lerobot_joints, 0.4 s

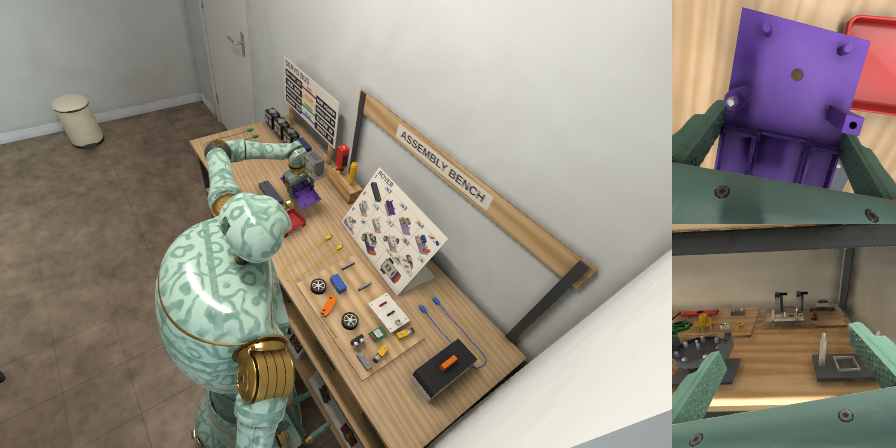R joints -19 39 -59 83 35 79 113, 207 -218 734, 96 26 -7, 27 -94 19, 110. L joints 102 96 -108 96 -116 82 -97, 370 582 960, 15 1 -99, -95 -26 -15, 95. Torso joints 354. Base. Camera 40 -531 2033, 28 61 -74, 94 -32 9
{"right_j1.pos": -19.3, "right_j2.pos": 39.0, "right_j3.pos": -58.6, "right_j4.pos": 82.8, "right_j5.pos": 35.4, "right_j6.pos": 78.6, "right_j7.pos": 113.4, "right_grip.pos": 100, "left_j1.pos": 102.1, "left_j2.pos": 95.8, "left_j3.pos": -107.6, "left_j4.pos": 96.3, "left_j5.pos": -116.0, "left_j6.pos": 82.4, "left_j7.pos": -97.4, "left_grip.pos": 87, "t1.pos": 354.3, "forward.pos": 0.0, "left.pos": 0.0, "turn_left.pos": 0.0}

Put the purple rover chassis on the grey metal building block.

{"right_j1.pos": -19.2, "right_j2.pos": 38.8, "right_j3.pos": -58.6, "right_j4.pos": 82.4, "right_j5.pos": 35.3, "right_j6.pos": 78.7, "right_j7.pos": 113.5, "right_grip.pos": 100, "left_j1.pos": 108.1, "left_j2.pos": 99.0, "left_j3.pos": -115.3, "left_j4.pos": 76.7, "left_j5.pos": -104.3, "left_j6.pos": 90.3, "left_j7.pos": -126.7, "left_grip.pos": 76, "t1.pos": 355.5, "forward.pos": 0.0, "left.pos": 0.0, "turn_left.pos": 0.0}
